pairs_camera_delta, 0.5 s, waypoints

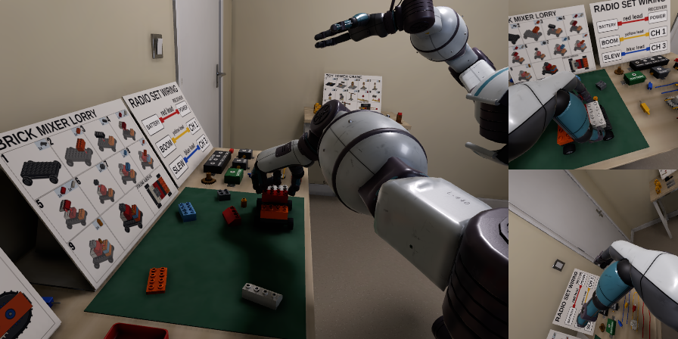R 225 -416 1028, -96 26 -9, -13 -14 98, 119, tips 21 -14 152, 30 130 154, 6 130 155. L 53 50 852, 0 71 70, 100 6 -5, 41, tips 23 -16 153, 22 -98 155, 9 -56 78. Base. Camera 414, 4 -94 -35

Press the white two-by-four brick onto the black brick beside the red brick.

R: position x=+0 y=+0 z=+0 | L: position x=+0 y=-4 z=-1 grip=+17 thumb thumb_x=-1 thumb_y=+12 thumb_z=+0 index index_x=-1 index_y=-14 index_z=+0 middle middle_x=+0 middle_y=+0 middle_z=+8 | base forward=+1 left=+0 turn_left=+0.0
